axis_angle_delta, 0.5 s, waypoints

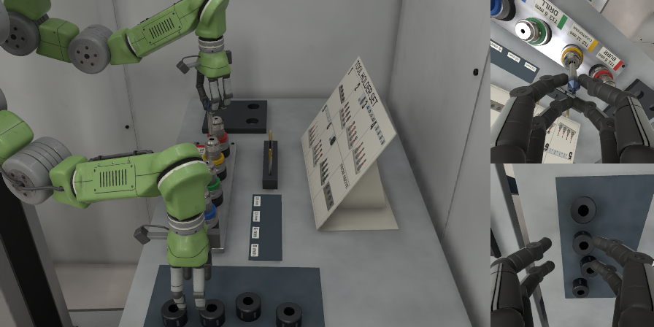R 431 -356 117, 0 0 -100, 6 100 0, 52, tips 18 -34 147, 18 34 147, -18 34 147, -18 -34 147. L 456 148 221, 0 0 -100, -49 87 0, 10, tips 18 14 146, 18 -12 146, -18 -4 146, -18 7 146. Base. Camera 532 -1003 812, 0 83 -55, 100 -1 -3

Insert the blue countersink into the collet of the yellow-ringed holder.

right position: 0.0 0.0 0.0; gripper: 5.2; thumb: 0.0 0.0 0.0; index: 0.0 0.0 0.0; middle: 0.0 0.0 0.0; ring: 0.0 -0.1 0.0
left position: 0.1 0.0 -1.9; gripper: 0.0; thumb: 0.0 -1.2 -0.5; index: 0.0 1.7 -0.7; middle: 0.0 1.9 -1.0; ring: 0.0 -1.7 -0.9
base: 0.0 0.0 0.0
